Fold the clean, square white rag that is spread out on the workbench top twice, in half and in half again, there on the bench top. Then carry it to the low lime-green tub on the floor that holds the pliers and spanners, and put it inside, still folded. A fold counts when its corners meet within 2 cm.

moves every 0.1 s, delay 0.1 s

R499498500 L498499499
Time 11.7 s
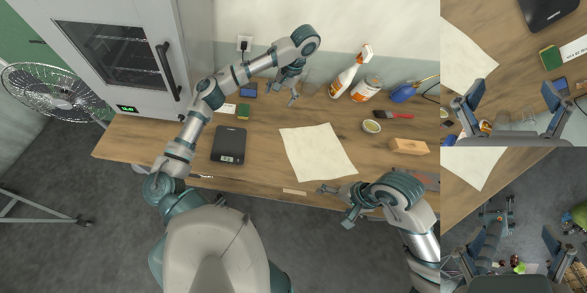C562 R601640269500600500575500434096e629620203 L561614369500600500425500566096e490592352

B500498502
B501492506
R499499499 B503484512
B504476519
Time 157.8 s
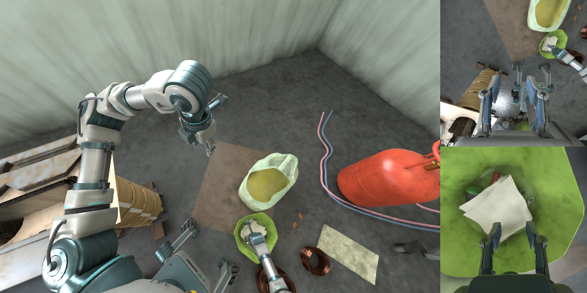C562 R548779230500600500406500465045e557670172 L487598304500600501575500434047e417579319

R496502500502511500496
R494504499502515500500
R493504499501517500493
R494504500502517500500
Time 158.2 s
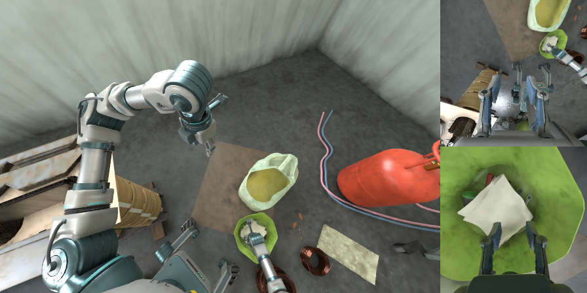C562 R547780230500600501402500479043e555672171 L487598304500600501575500434047e417579319

R494505500502517500500
R494506500502518500500
R495506501502518500497
R495505501502517500507
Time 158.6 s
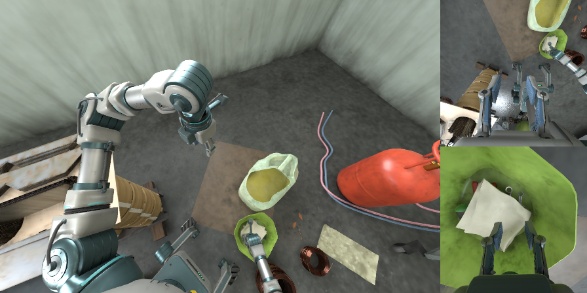C562 R544783231500600504400500506041e551674170 L487598304500600501575500434047e417579319

R495506501502516500500
R492514501501512500500
R492520501500506499500
R492520500
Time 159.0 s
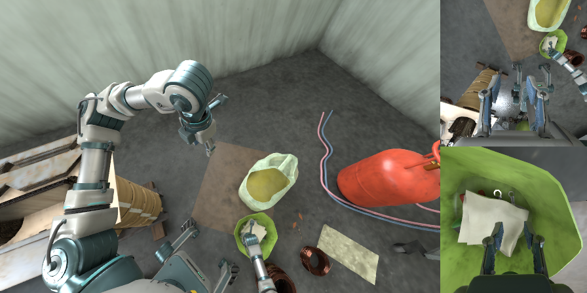C562 R542788231501600505404500529038e545677172 L487598304500600501575500434047e417579319

R495515500
R497507500501500500500
hold
hold
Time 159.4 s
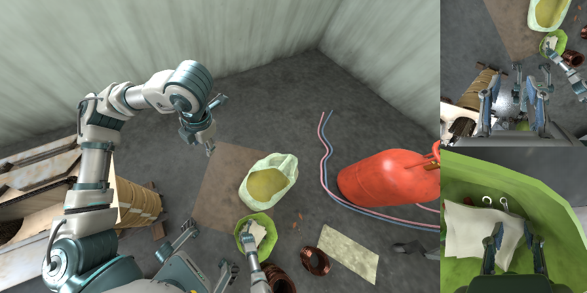C562 R539796232502600506405500531038e538679178 L487598304500600501575500434047e417579319

R500498499
hold
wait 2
R499500500
R499503501
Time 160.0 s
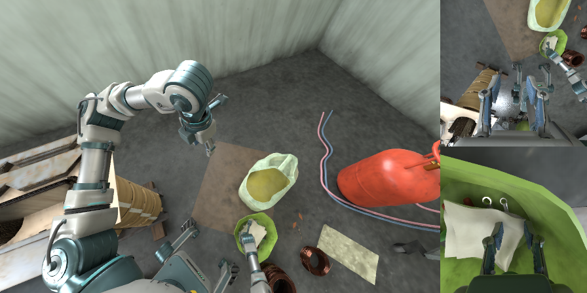C562 R539796231502600506405500531038e538679178 L487598304500600501575500434047e417579319

R499504501
R499503500
R499501499
R500499498500500500490
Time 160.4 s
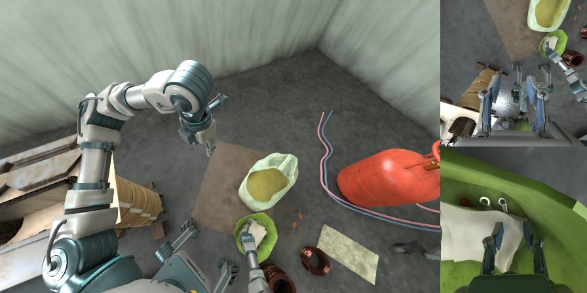C562 R539798232502600506405500531038e535679181 L487598304500600501575500434047e417579319

R501498498500500500490
R502498498500500500490
R504498499500500500493
R504499498500500500490
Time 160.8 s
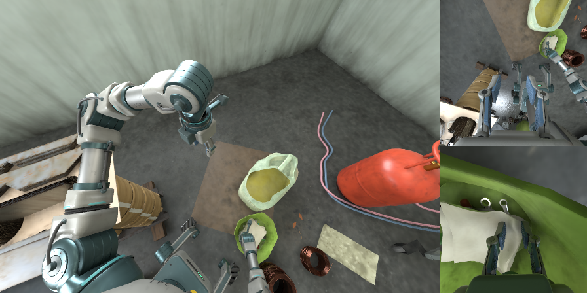C562 R540798232502600506405500531028e535679181 L487598304500600501575500434047e417579319

R503499498500500500490
R504498498500500500491
R504499497500500500493
R504499497500500500495
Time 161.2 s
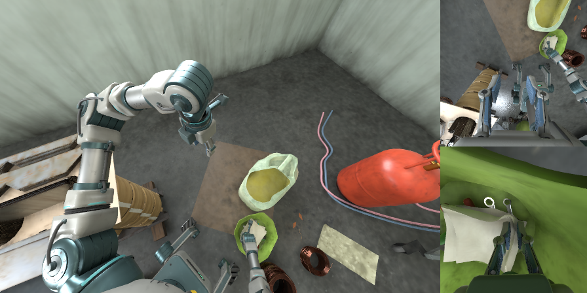C562 R541798231501600506405500531010e535678182 L487598304500600501575500434047e418579319

R503499497
R503499497
R502498497
R503499497
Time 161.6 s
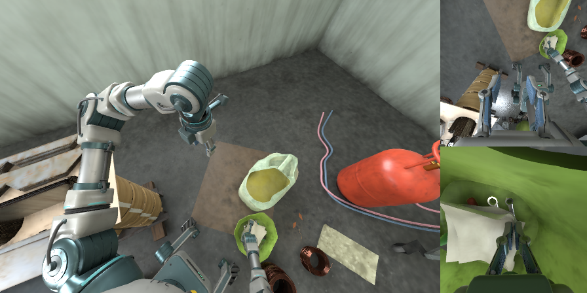C562 R543798231501600506405500531003e536678182 L487598304500600501575500434047e418579319

hold
hold
hold
R498498499500500499510
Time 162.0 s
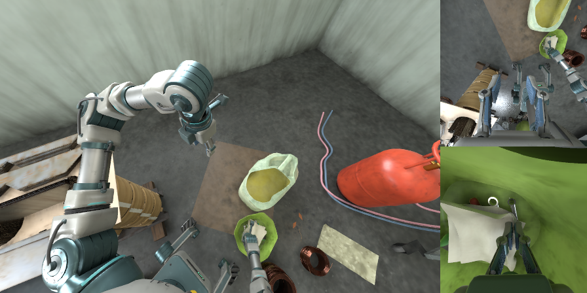C562 R544799231501600506405500531003e536678182 L487598304500600501575500434047e418579319

R495497500500500499521
R494495500
R496493500500500500515
R497486500
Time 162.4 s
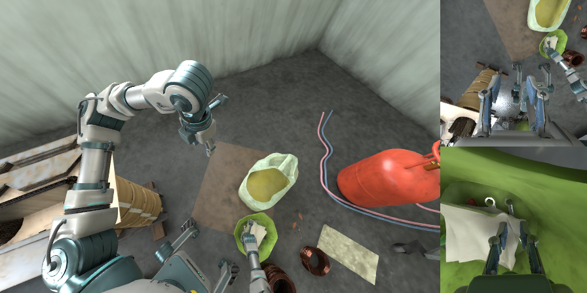C562 R542798231502600505405500531024e536678181 L487598304500600500575500434047e417579319

R497480500501499500505
R499482498501492500500
R500486496501484500505
R501488495502477500500
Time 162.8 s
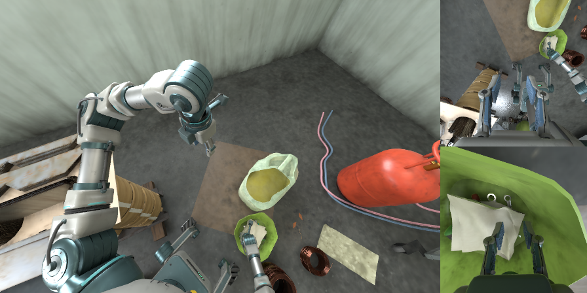C562 R541792231502600507403500526036e543678173 L487598304501600501575500434047e417579319

R501489494503473501500
R501491494503472501500
R502493495503471501503
R502495495502471501500
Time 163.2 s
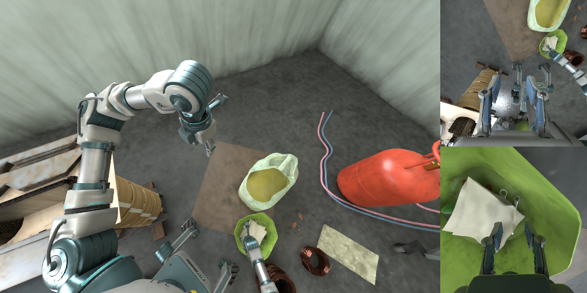C562 R542787228499599510401500487041e550675168 L487598304500600501575500434047e417579319

R502496495502472501500
R502497496502475502500
R501498497502479502500
R501499497502484501500
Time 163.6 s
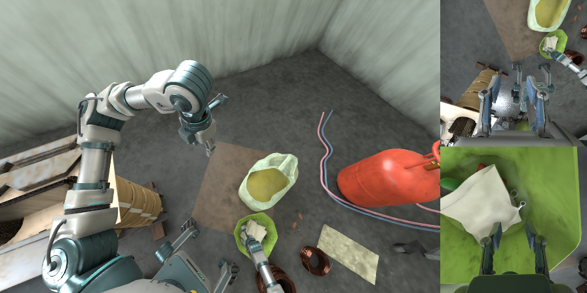C562 R542786227492599512415500448044e555672168 L487598304500600501575500434047e417579319

R501499497502488501505
R501498498501493500500
hold
R499498499500500500497
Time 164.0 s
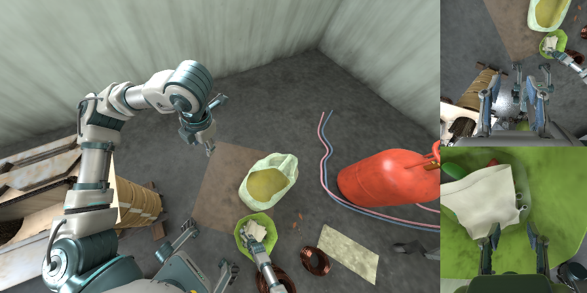C562 R543787226489599513426501432049e557670169 L487598304500600501575500434047e417579319

hold
hold
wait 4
R499499500
hold
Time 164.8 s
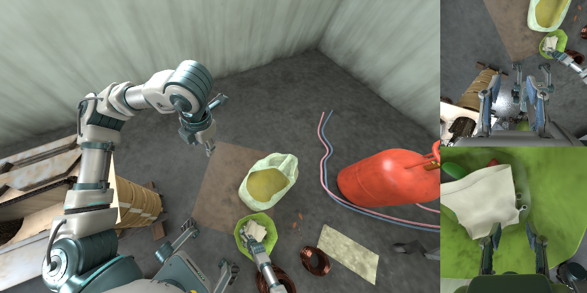C562 R543786226489599513426501432046e557670169 L487598304500600501575500434047e417579319

hold
hold
R499499501499507500503
R499500503498515500497
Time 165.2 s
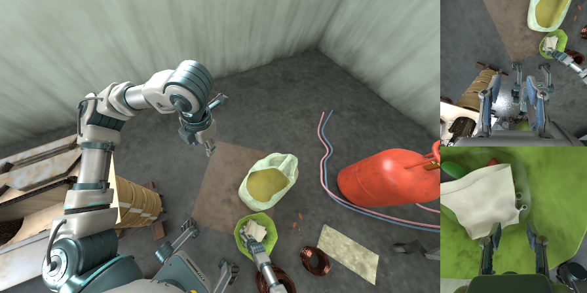C562 R543787226489599512425500433046e557671169 L487598304500600501575500434047e417579319

R498500504497520500500
R498500505497523499492
R497500506497525499500
R497500505497525499490
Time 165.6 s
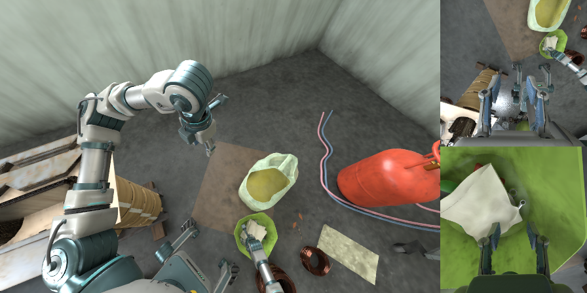C562 R542788228493599511408498460049e553673169 L487598304500600501575500434047e417579319

R498501505497525499500
R497502504497526499497
R498502504497525498500
R496503504497523498500
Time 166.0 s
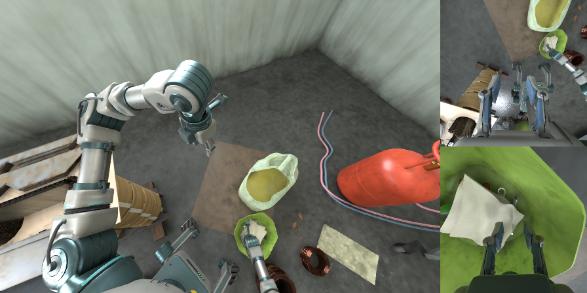C562 R541789230498600507400498499037e548676171 L487598304500600501575500434047e417579319

R495508504498517499500
R494514505499509500500
R494515504500504500500
R497511502
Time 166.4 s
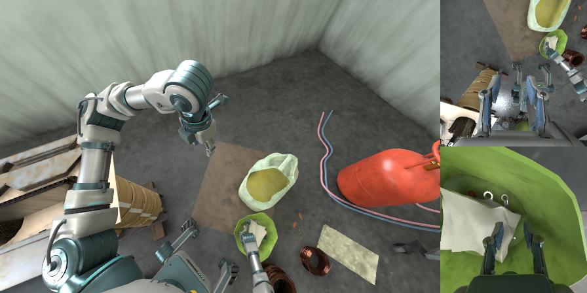C562 R539794232500600504402499521037e540678177 L487598304500600501575500434047e417579319

R499505500
hold
hold
R499498499
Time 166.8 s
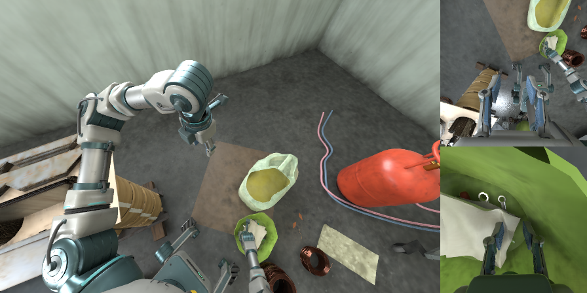C562 R538797233500600505402499521037e536678182 L487598304500600501575500434047e417579319

hold
R499500499
R499502499
R499501500
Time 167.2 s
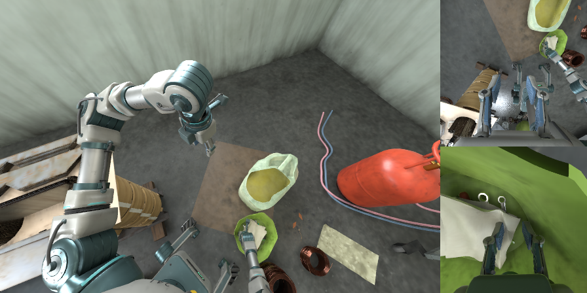C562 R538798232500600505402499521036e535678182 L487598304500600501575500434047e417579319

R499500500
R500499500
R501498499
R500498499
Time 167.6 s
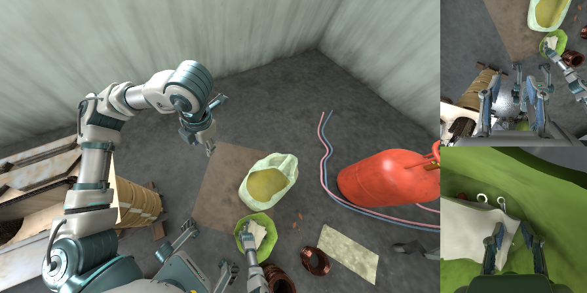C562 R538799233500600505402499521036e534678184 L487598304500600501575500434047e417579319

R499499500
hold
hold
hold
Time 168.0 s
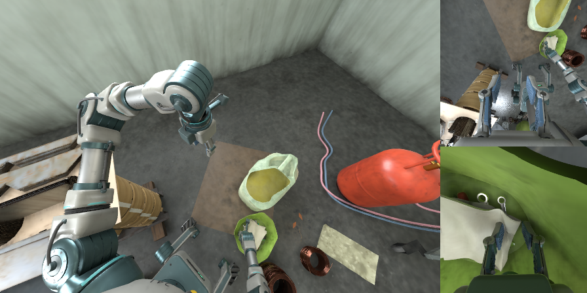C562 R539799233501600504402500521036e533678185 L487598304501600501575500434047e418579319

R500488499500500500505
R501479499500501500500
R504482500500506498500
R504491503499512497500
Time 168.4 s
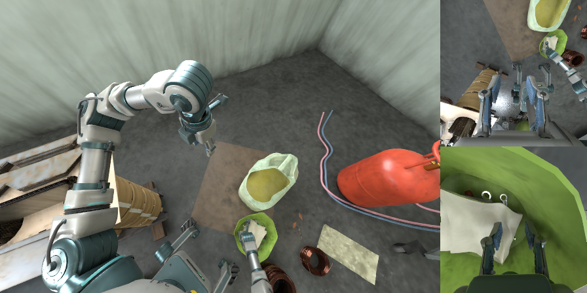C562 R539794233502600504403501523042e539678179 L487598304500600500575500434047e417579319

R504497504498515496500
R503499505498516496500
R503501505498515496500e489497522
R503503504498512496503e489495526
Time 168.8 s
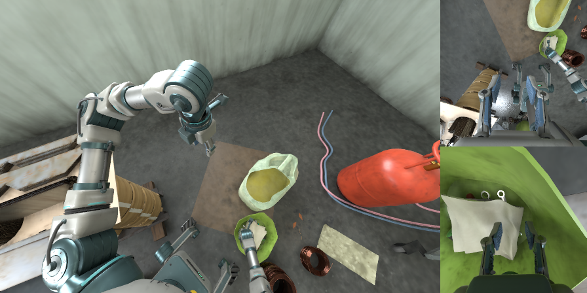C562 R541793235508600500410507544042e537678181 L487598304500600501575500434047e417579319

R502506503499507498503e482495528
R501509503500502500495e468494536
R500506501e467493533
Re482496518
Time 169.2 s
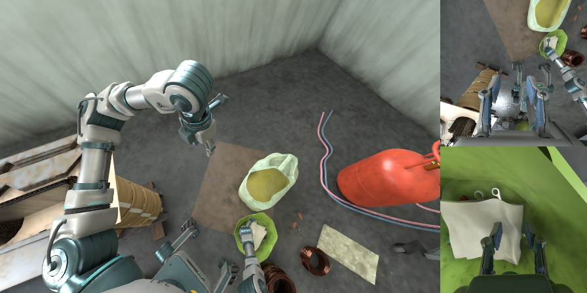C562 R542798237510600498415509552039e529676193 L487598304500600501575500434047e417579319

R499497498500500499500
hold
hold
hold
